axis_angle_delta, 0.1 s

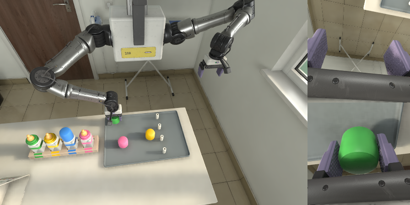R 355 -177 49, 0 0 -100, 0 -100 0, 55. L 355 347 370, 0 0 -100, 0 -100 0, 94. Base. Camera 1008 -81 940, -64 14 -76, 15 99 5

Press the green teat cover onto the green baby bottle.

right position: 0.0 0.0 2.4; rotation: -0.89 -0.45 0.08 0.4; gripper: 4.5
left position: 0.0 0.0 0.0
